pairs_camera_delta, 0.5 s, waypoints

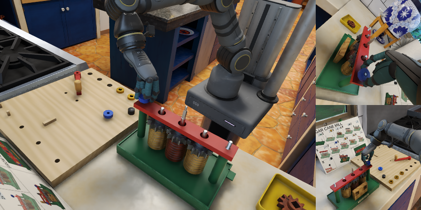R -33 -20 525, -11 79 61, 54 56 -63, 6, tips 0 27 105, 26 53 105, 5 37 62. Base. Camera 471, 11 -79 -61

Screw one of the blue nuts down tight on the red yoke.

position x=+0 y=+0 z=+0 grip=-6 thumb thumb_x=+14 thumb_y=+7 thumb_z=-3 index index_x=-11 index_y=-7 index_z=-4 middle middle_x=+0 middle_y=+0 middle_z=+0 | base forward=+0 left=+0 turn_left=+0.0
